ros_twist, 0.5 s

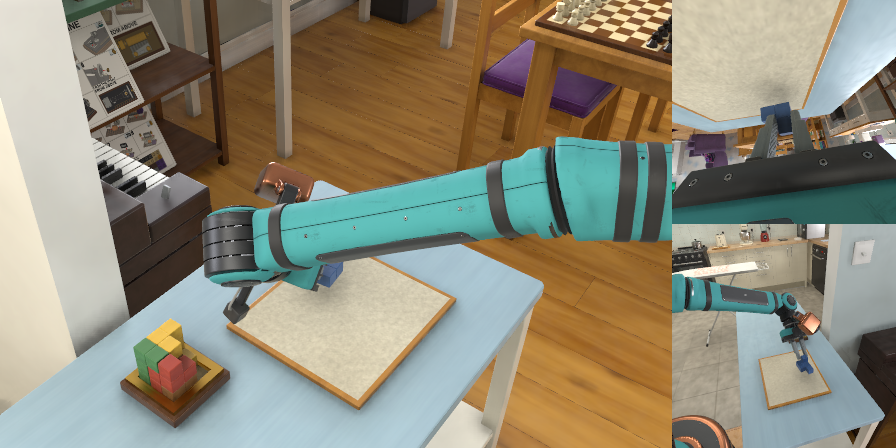R 700 58 77, 5 -70 -71, 100 8 -1, 20. Camera 240 717 808, 41 -66 -63, -84 -55 2

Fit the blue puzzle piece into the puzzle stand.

twist: {linear: {x: -0.031, y: 0.078, z: 0.141}, angular: {x: 0.51, y: 0.21, z: 1.04}}
gripper: {position: 0.010}
